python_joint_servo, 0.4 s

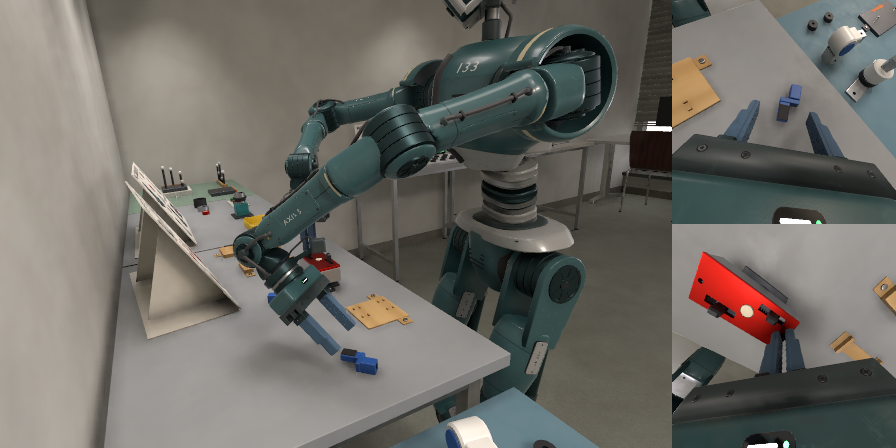R joints 83 40 -107 104 -100 71 6, 424 -165 81, -2 -1 -100, 87 -49 -1, 7. L joints 81 7 -129 48 112 -99 0, 448 208 50, -56 42 -71, 60 80 0, 66. Torso joints 473. Base. Camera 584 782 421, -23 -93 -28, -96 26 -7
right.servo_j([1.454, 0.695, -1.875, 1.813, -1.746, 1.245, 0.103])
right.gripper.move(0.007)
left.servo_j([1.408, 0.131, -2.245, 0.833, 1.953, -1.733, -0.003])
left.gripper.move(0.066)
torso.move(0.473)
base.move(0.000, 0.000, 0.000)

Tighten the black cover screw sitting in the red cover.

right.servo_j([1.411, 0.701, -1.824, 1.810, -1.773, 1.282, 1.049])
right.gripper.move(0.000)
left.servo_j([1.405, 0.129, -2.245, 0.831, 1.952, -1.731, -0.003])
torso.move(0.474)
